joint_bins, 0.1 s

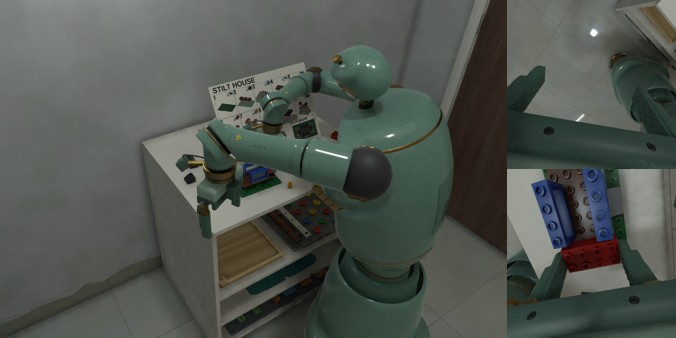R joints 103 21 -85 113 -122 100 0, 449 5 60, -5 20 -98, 87 -48 -14, 63. L joints 50 141 -27 120 164 -98 31, 327 467 254, 0 0 -100, 0 -100 0, 110. Torso joints 145. Base. Camera -70 1035 926, 39 -69 -61, -87 -50 2

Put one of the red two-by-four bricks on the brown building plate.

128 127 128 128 128 128 129 122 128 128 128 128 128 128 128 255 128 128 128 128
